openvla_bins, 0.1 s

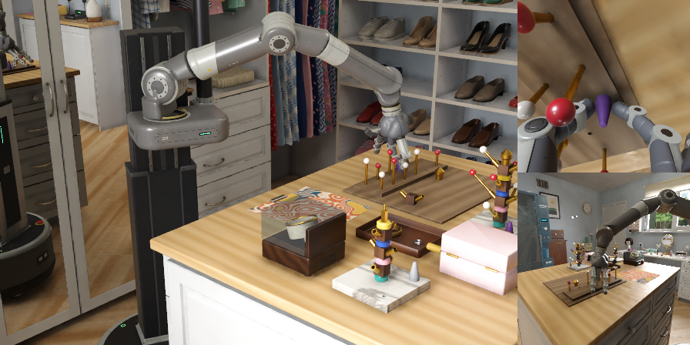R 464 -32 2340, 22 90 38, -23 -33 92, 23, tips 0 -24 176, 30 124 157, 0 22 178, -30 125 157. Base. Camera 823, -2 -94 -34

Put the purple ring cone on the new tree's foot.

128 128 128 128 128 128 21 128 129 128 128 128 128 128 127 128 128 128 128 128 128 128
